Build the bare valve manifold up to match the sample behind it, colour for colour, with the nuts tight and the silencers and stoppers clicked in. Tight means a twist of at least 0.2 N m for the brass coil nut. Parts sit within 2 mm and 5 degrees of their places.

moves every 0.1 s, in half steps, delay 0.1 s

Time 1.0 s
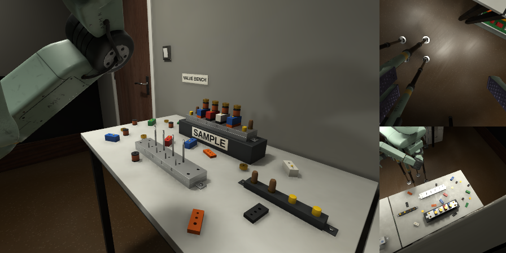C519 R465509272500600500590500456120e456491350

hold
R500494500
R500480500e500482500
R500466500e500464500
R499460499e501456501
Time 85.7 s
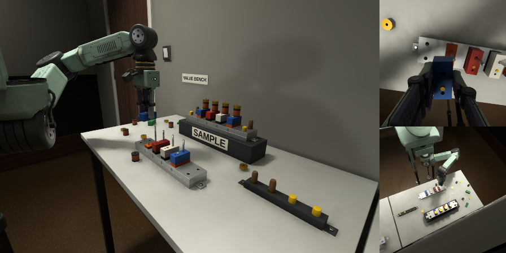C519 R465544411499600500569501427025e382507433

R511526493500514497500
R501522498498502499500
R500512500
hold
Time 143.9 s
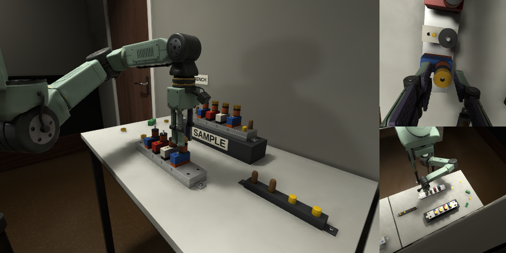C519 R496553381499600500550500587033e422502432

R500500500500380500500e498496499
R500502500500378500500e500500500
R500500500500380500500e497494497
R500500500500380500500e498498499
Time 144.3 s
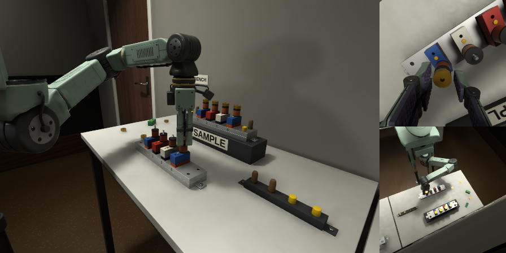C519 R496553381500600500465500594033e421502432

R500500500500380500500e504506501
R500500500500378500500e500500500
R500500500500380500500e503502500
R500500500500378500500e500496497
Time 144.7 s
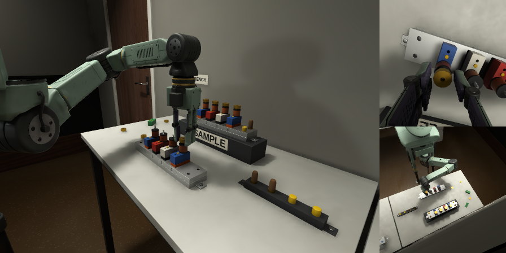C519 R496553381500600500406500533033e421502432

R500500500500380500500e498496499
R500500500499386502480
R500500500499428502500e495482493
R500500500500472500500
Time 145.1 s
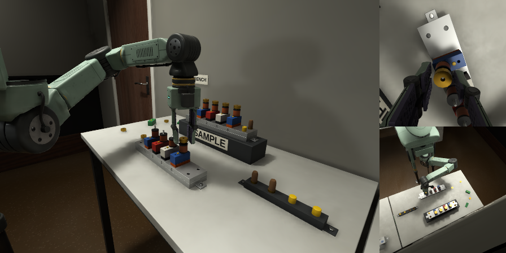C519 R496553381500600499411500453029e421499431

R500500500
hold
R502500501500500500500
hold
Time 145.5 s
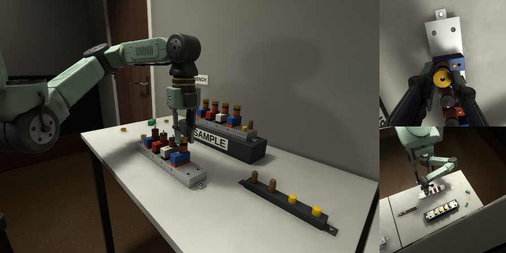C519 R495553381500600499414500449024e420499431

hold
R500500500500548500500
R501500498500596500500
R500500500500618500500e523556516
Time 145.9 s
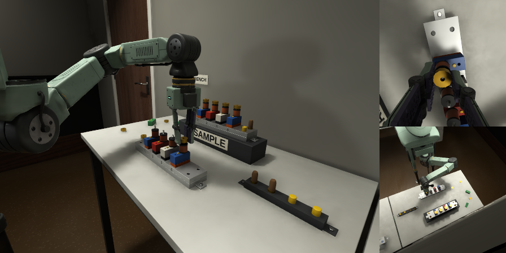C519 R496553381500600499405500470024e422503432

R500500500500618500500
R500500500500622500500e514534509
R500500500498622499500e505516504
R500500500500620500500e497496500
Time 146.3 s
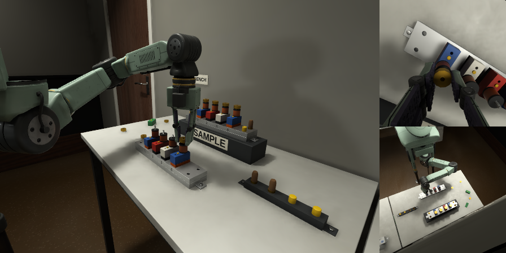C519 R496553381500600500416500554024e425510434

R498500499500618500500
R498500499500620500500e499502502
R498500499500618500500e497498500
R497500500500622500500e496494499
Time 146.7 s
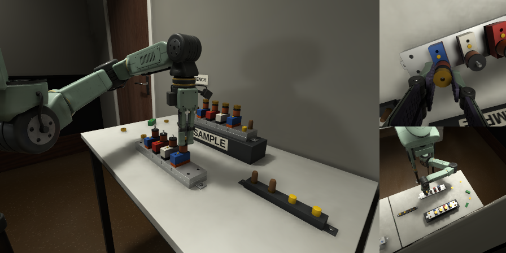C519 R496553381500600500485500599024e425510434

R499500502499620502500e498496499
R499500502500618500500e500502500
R499500502500622500500e500502500
R499498502500622500500e502506501
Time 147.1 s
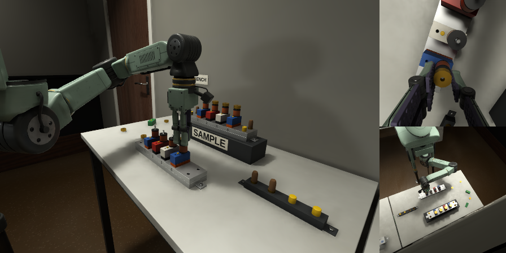C519 R496553380500600500567500574024e425511434

R499498502500618500500e498496499
R500498503500618500500e500500500
R500498503500620500500e498494499
R500498503500620500500e503502500
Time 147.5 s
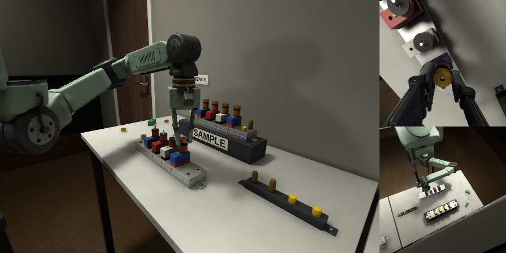C519 R495553380500600500600500497024e425510434

R500498503500618500500e500500500
R500498503500620500500e500500500
R500498503500620500500e500500500
R502498501500620500500e498494499
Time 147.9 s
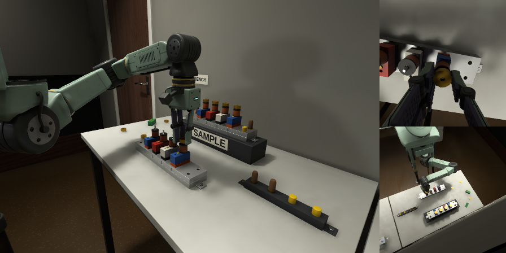C519 R495553381500600500562500421024e425511435

R502498501500618500500e503502500
R502498501500618500500
R502498501500612500515
R502498501500570500509
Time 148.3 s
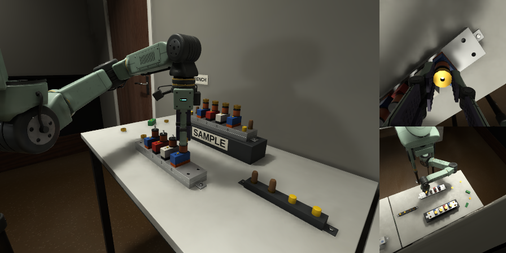C519 R495553381500600500481500402024e427515435

hold
R500502500500504500500
R500502500500492500500
R500500500500452500500
